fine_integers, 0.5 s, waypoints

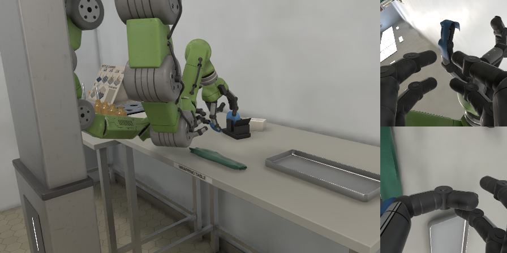R 486 1 1027, 47 0 -88, 88 0 47, 12, tips 18 21 110, 18 49 147, -18 21 146, -18 -61 146. L 392 15 1023, 36 -91 21, 78 42 47, 16, tips 18 16 146, 18 -16 147, -18 -16 147, -18 16 146. Base. Camera -327 -847 1321, 59 76 -27, 78 -62 -4
48571,70,102732,19502,19504,4846,1206,1841,2140,10967,1842,4946,14670,-1842,2113,14647,-1842,-6058,14627,39239,1455,102327,10346,9194,-5829,1587,1829,1600,14645,1842,-1587,14667,-1842,-1560,14673,-1842,1561,14634,0,0,0

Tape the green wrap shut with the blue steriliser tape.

48570,69,102736,19605,19608,4713,1168,1841,2194,11218,1842,4973,14637,-1842,2123,14641,-1842,-6018,14619,39357,1244,102373,10343,9193,-5824,1592,1829,1579,14678,1842,-1599,14694,-1842,-1589,14683,-1842,1547,14719,-6,-3,0
